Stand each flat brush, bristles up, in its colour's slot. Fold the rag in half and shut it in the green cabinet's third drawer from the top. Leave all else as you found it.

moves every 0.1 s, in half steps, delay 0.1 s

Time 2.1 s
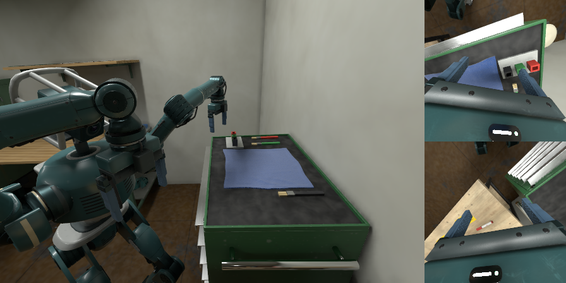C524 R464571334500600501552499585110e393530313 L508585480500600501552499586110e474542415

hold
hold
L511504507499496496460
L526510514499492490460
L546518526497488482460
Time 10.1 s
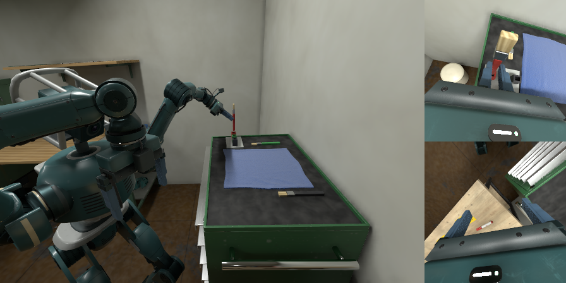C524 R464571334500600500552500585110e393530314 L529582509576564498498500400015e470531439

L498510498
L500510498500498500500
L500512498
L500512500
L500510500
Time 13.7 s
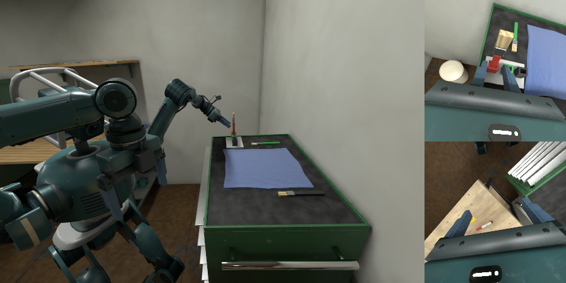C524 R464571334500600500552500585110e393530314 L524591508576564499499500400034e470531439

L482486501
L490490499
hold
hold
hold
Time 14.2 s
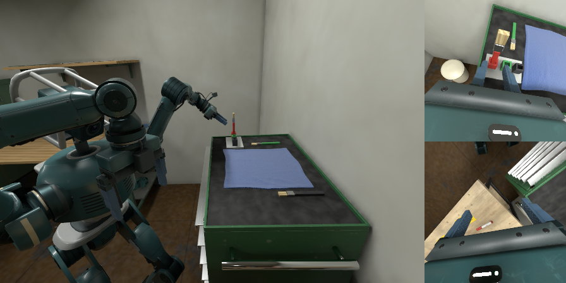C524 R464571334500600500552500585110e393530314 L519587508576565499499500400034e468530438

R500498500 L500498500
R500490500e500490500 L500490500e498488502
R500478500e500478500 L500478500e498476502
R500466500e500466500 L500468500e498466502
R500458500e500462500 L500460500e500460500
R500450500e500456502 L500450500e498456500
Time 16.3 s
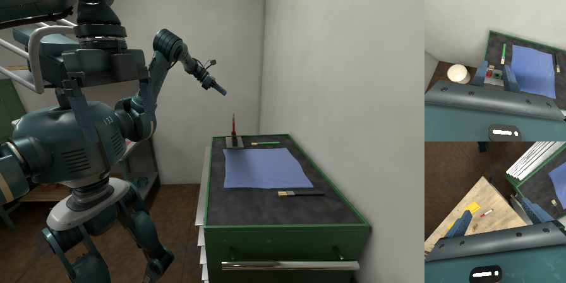C524 R464529334500600500552500585110e393491314 L519546508576565499499500400034e467491438

R500464500e500458498 L500464500e502460502
R500472500e497460496 L500472500e503460504
R500486500e497474496 L500484500e503476504
hold
hold
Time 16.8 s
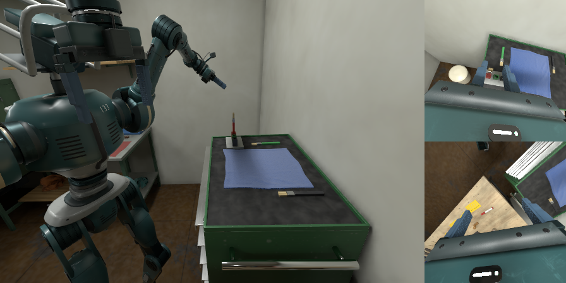C524 R464523335500600500552500585110e393481314 L519539509576565499499500400034e467481439

hold
hold
hold
R500498500 L508510497500500502506
L519522491501500504500
L534540485501500506500
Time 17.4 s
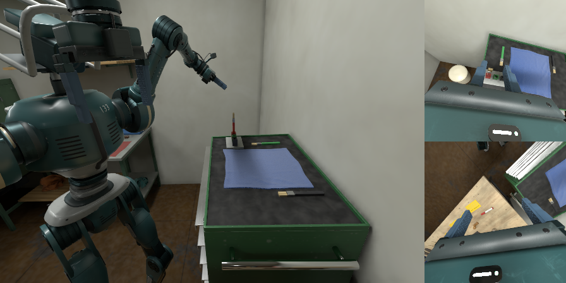C524 R464523335500600500552500585110e393481314 L520540508576565499498500400036e468481438

L546556481499500510500
L557572476500500514500
L567582472500500514500
L570586470500500514500
L570586470502500514500
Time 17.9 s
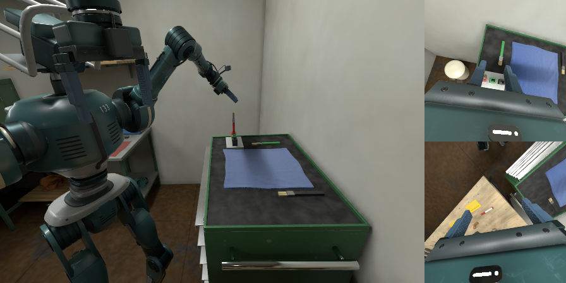C524 R464522334500600500552500585110e393481314 L535558502568573499498500400040e478490436

L568586468502500516500
L568584468500500516500e540554494
L570584470500500514500
L567582472500500514500
L561576473500500512500
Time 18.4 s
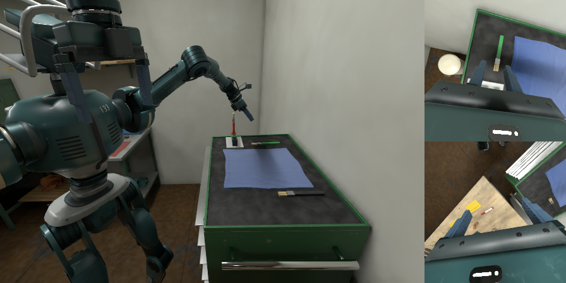C524 R464522334500600500552500585110e393481314 L554582494557582499498500400040e490505433

L551564477501500510500
L536544485501500508500
L525526488
L511512494500500502500
hold
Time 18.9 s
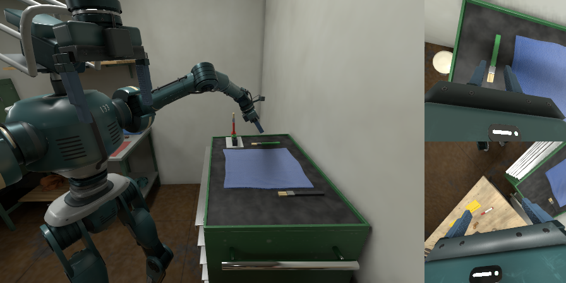C524 R464522335500600500552500585110e393481314 L564595489550586499498500400040e497518433

hold
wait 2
L504510501500500500487
L508520501
L514536500
L520546499
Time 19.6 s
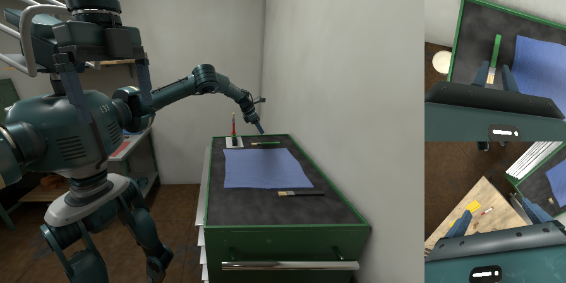C524 R464522334500600500552500585110e393481314 L565597489550587499498500400027e497520434

L522554499500498500500
L522554501
L518544499
L514532500
L510520499
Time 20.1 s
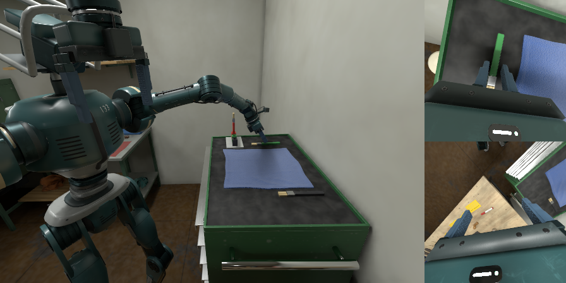C524 R464522334500600500552500585110e393481314 L570610489550587500499500400027e501530437

L506512499
hold
hold
L500500502500500500473
hold
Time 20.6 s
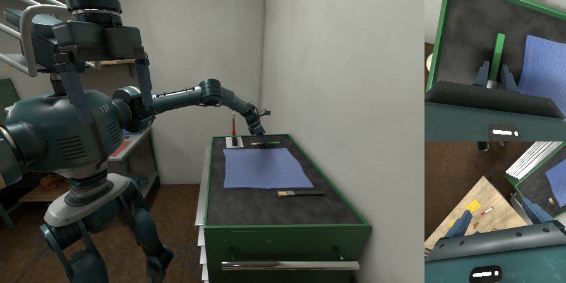C524 R464522334500600500552500585110e393481314 L572614489550587499499500400027e501533438

hold
hold
hold
hold
L498486500
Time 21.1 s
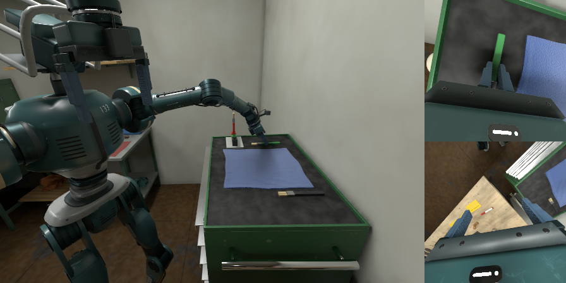C524 R464522334500600500552500585110e393481314 L572613489550587499499500400015e501533438

L498472500498498500500
L495456497492488499500
L489444495486478500500
L483434492478466501500
L477432491468452501500
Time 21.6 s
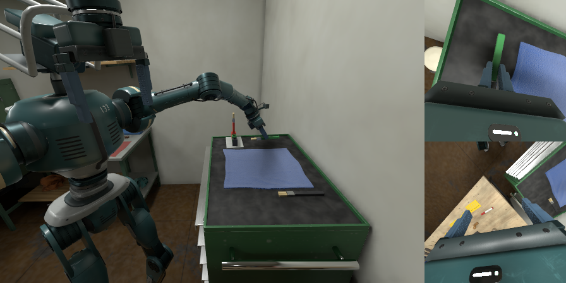C524 R464522335500600500552500585110e393481314 L571605489550586499507495400015e500527436

L474434489462442499500e478442487
L470438490458436500500e476442489
L470442490456434500500
L471446494453436499500
L472450500451440497500
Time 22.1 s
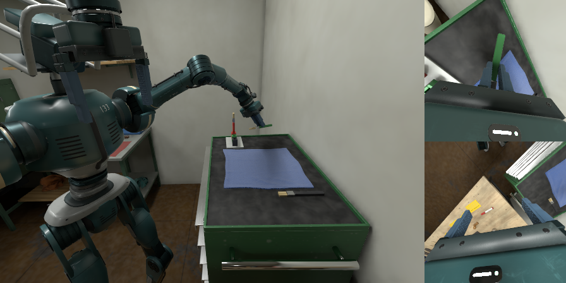C524 R464522334500600500552500585110e393481314 L563586486553585496559459431015e494512432

L471454506449444493500
L470458514446446491500
L471460520446448489500
L471462522444450488500
L471462522444450488500
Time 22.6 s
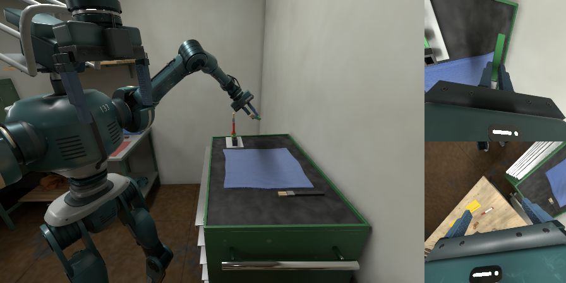C524 R464522334500600500552500585110e393481314 L555574489565575486575434494015e487500437

L469470521444448488500
L464480519444448490500e467462535
L460494516444450492500e467468535
L453506513443450494500e471474534
L447518510441450496500e473478536
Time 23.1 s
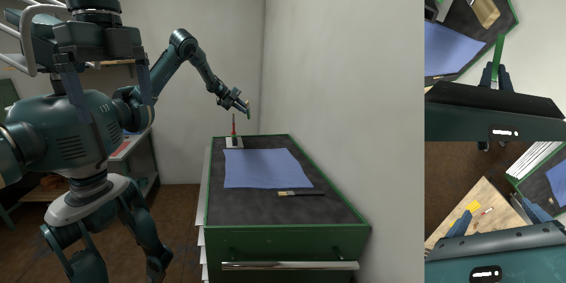C524 R464523334500600500552500585110e393481314 L545569494579560486555442561015e479490447

L445524508441450498500e475482540
L447530508443452498500e478488542
L450534507445454498500e484494541
L461534508453460499500e505508523
L475530506464470499500e516516512
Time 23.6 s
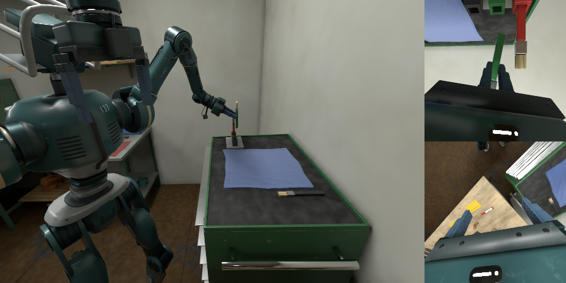C524 R464522335500600500552500585110e393481314 L531576496586551494516485598015e473486458

L488526504478482499500
L496520501488490500500
L500512500
hold
L500500500500500500500
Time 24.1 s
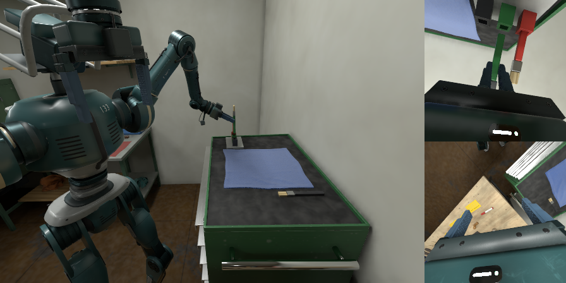C524 R464522335500600500552500585110e393481314 L528581497586550497503500600015e475489461

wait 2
L500502502500498500500
L500504502
L500508502500498502500
L500512500
L500512500500498502500
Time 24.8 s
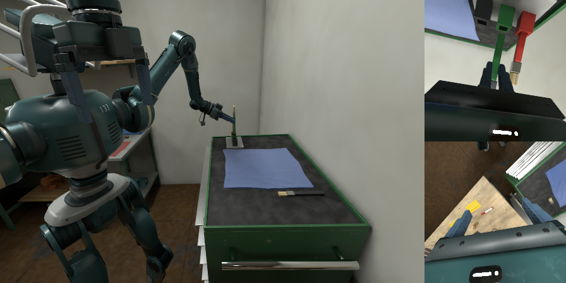C524 R464522334500600500552500585110e393481314 L528582497586551498502500600015e476490461

L500512500
L500512500
L500510500
L500510500
L500512500
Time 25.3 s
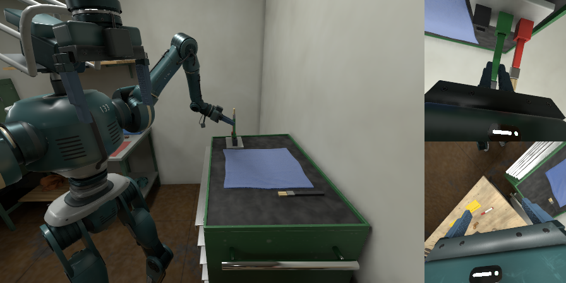C524 R464522335500600500552500585110e393481314 L528585497586551499501500600015e478491462

L500512500
L500510500
L500510500
L500512500
L500512500
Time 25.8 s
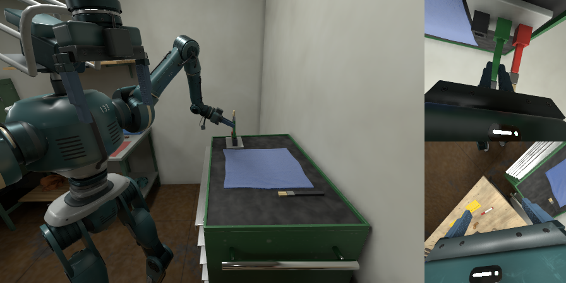C524 R464522334500600500552500585110e393481314 L528588497586551499501500600015e479493464

L500512500
L498510500
L498510500
L500512500
L500512500
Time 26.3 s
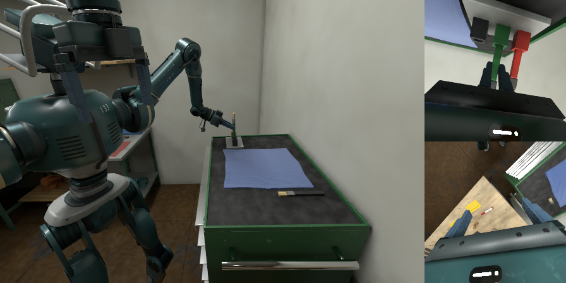C524 R464522334500600500552500585110e393481314 L528591497586551499501500600015e480496466

L500512500
L500510500
L500506500
hold
hold
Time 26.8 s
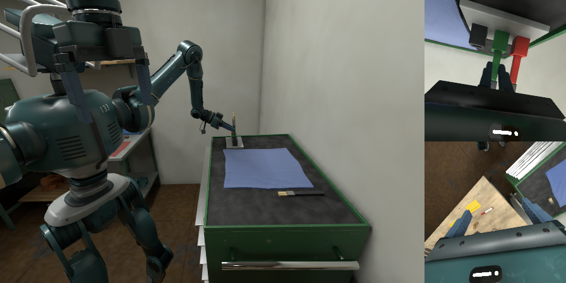C524 R464522334500600500552500585110e393481314 L528594497586551499501500600015e482498467

L500500500500500500519
hold
hold
hold
L498500500
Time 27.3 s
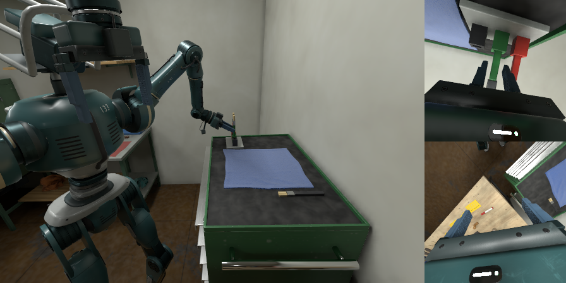C524 R464522334500600500552500585110e393481314 L528594497586551499501500600034e482498467

L492496499
L484492498
L477484491504504499500
L471480480508510501500
L472480458515520504500
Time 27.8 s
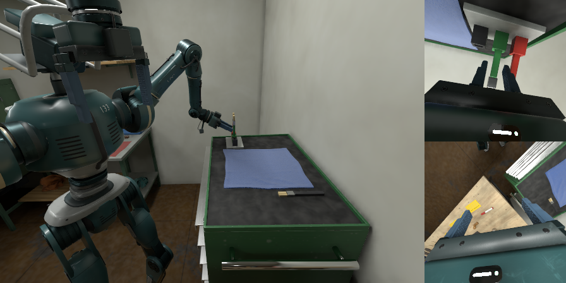C524 R464522335500600500552500585110e393481314 L525593497586551499502499600034e481496466

L481484434521532507500
L493490406530546510500
L504494386538556511500e496482402
L511496379542560512500
L518498384542560510506
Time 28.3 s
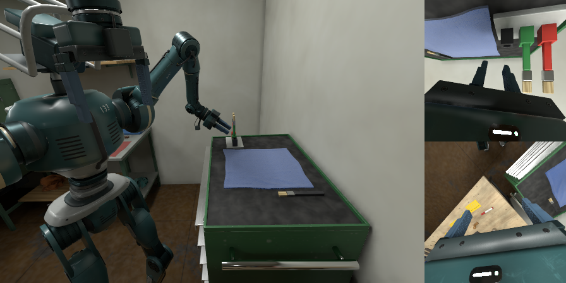C524 R464522335500600500552500585110e393481314 L521589477579559483536478591034e480491448

L531496389542564508500
L544494395541566506500
L557492405541568502500e481514420
L566490412538568501500e489520437
L573488417538568501500e496526446
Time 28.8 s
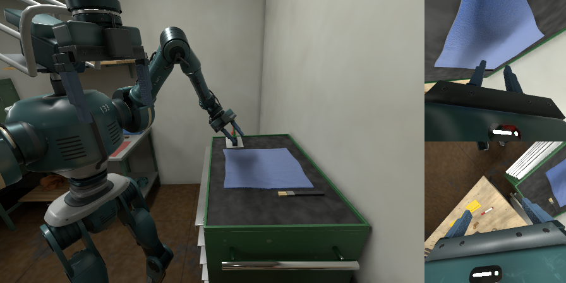C524 R464522334500600500552500585110e393481314 L531588448559574468579455540040e475492419

L575488417538570501500
L571492417538570499500
L567496418540568496500
L561502419542566494500
L555508418543566492500
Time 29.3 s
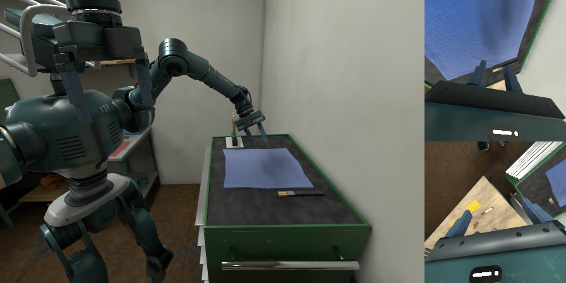C524 R464522335500600500552500585110e393481314 L550586425536587467582454467040e476502406

L550516412545566490500
L546524411545566488500
L544526411544566486500
L542524413544564484500
L537520422540556486500
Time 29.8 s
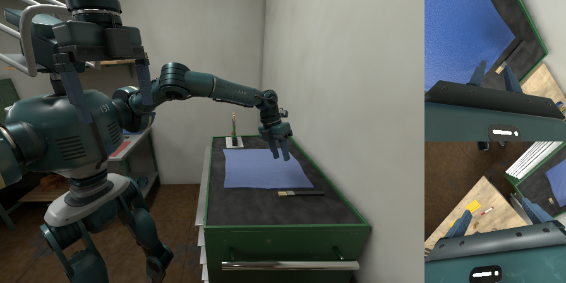C524 R464522334500600500552500585110e393481314 L564591401528595485539475412040e478518395

L533518433533548489500
L526512452523536491500
L516508471515522494500
L508504485508510497500
hold
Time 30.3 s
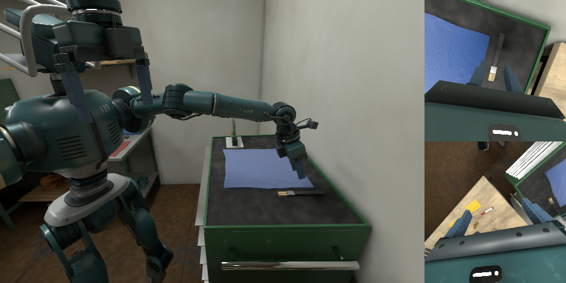C524 R464522334500600500552500585110e393481314 L571595386534594499501498400040e479530391

hold
hold
hold
L500510500500500500487
L502522498
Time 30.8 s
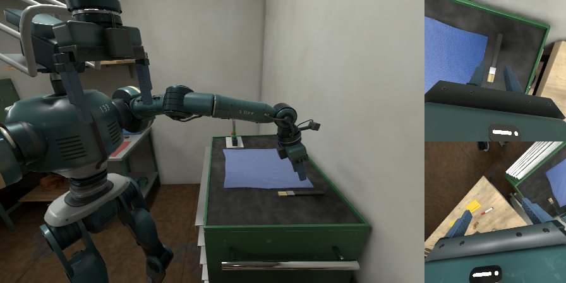C524 R464522334500600500552500585110e393481314 L572595385534594500498501400040e479531391

L504538497
L506550497498502498500
L508556499
L508556499
L510546499
